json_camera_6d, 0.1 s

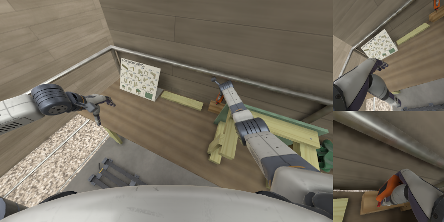R 430 -114 878, -1 47 88, 78 -54 30, 38, tips 11 15 128, 20 69 129, -4 69 136, -10 43 56, -22 42 51. L -292 11 540, 0 62 79, -25 76 -60, 96, tips 15 12 123, 21 -106 124, 4 -107 125, -13 -107 121, -28 -104 102. Base. Head 0 52. Camera 786, 0 -62 -79
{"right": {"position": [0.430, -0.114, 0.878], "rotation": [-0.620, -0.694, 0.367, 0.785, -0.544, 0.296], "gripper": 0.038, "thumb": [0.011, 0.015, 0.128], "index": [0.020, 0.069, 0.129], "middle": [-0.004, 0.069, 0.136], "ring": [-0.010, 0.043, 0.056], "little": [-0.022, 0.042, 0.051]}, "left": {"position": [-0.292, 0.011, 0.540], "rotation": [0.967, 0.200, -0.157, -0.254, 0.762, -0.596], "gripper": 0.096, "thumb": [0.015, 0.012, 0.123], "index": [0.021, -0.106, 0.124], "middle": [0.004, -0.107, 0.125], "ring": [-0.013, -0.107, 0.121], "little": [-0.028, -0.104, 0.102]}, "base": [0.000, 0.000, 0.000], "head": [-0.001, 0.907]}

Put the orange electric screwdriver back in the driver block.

{"right": {"position": [0.430, -0.114, 0.877], "rotation": [-0.619, -0.694, 0.367, 0.785, -0.544, 0.296], "gripper": 0.038, "thumb": [0.011, 0.014, 0.128], "index": [0.019, 0.070, 0.129], "middle": [-0.005, 0.070, 0.136], "ring": [-0.010, 0.043, 0.056], "little": [-0.021, 0.041, 0.051]}, "left": {"position": [-0.292, 0.011, 0.539], "rotation": [0.967, 0.200, -0.157, -0.254, 0.762, -0.595], "gripper": 0.095, "thumb": [0.015, 0.013, 0.122], "index": [0.021, -0.106, 0.124], "middle": [0.004, -0.107, 0.125], "ring": [-0.013, -0.107, 0.121], "little": [-0.028, -0.105, 0.102]}, "base": [0.000, 0.000, 0.000], "head": [-0.003, 0.907]}
